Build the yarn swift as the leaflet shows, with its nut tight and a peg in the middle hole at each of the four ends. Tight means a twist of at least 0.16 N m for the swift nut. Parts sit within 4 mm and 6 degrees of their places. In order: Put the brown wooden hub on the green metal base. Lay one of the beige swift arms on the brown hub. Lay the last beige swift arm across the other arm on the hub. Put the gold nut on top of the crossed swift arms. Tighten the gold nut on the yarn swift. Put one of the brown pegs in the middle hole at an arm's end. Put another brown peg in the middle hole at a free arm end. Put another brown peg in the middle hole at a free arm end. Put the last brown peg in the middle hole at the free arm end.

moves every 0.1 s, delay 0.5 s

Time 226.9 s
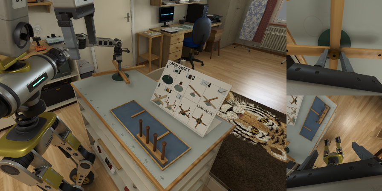C534 R459533354500600500492500400110e408513315 L448644560500600500529500404039e391574519

hold
L500500500500514500500
L499500500500535500500
L499500500500548500500
L499500500500551500500
L500500500500552500500
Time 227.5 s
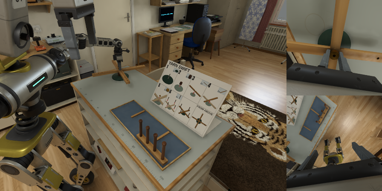C534 R459533354500600500492500400110e408513315 L448644560500600500530500404027e391574519

L500501500500552500500
L499501500500552500500
L499501500500552500500
L499501500500552500500
L499501500500552500500
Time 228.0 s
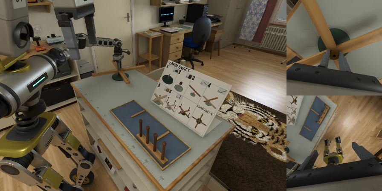C534 R459533353500600500492500400110e408513315 L448644560500600500457500410027e391574519

L499501500500552501500
L500501500500552500500
L500501500500552500500
L500501500500551500500
L500501500500551500500
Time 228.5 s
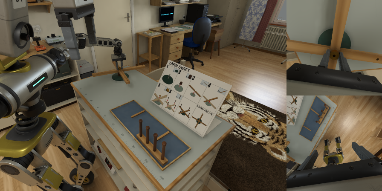C534 R459533353500600500492500400110e408513315 L447644560500600500401500487027e391574519

L500501500500552500500
L500501500500552500500
L500501500500552500500
L500501500500552500500
L500501500500552500500
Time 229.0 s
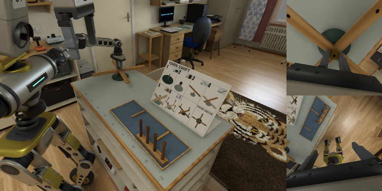C534 R459533353500600500492500400110e408513315 L447644560500600500435500576027e391574519

L500501500500552500500
L500501500500552500500
L500501500500548500500
L500501500500541500500
L500501500500528500500
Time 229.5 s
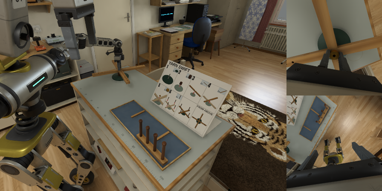C534 R459533353500600500492500400110e408513315 L447644560500600500528500596027e391574519

L500501500500512500500
hold
hold
L500501500500512500500
L500501500500521500500
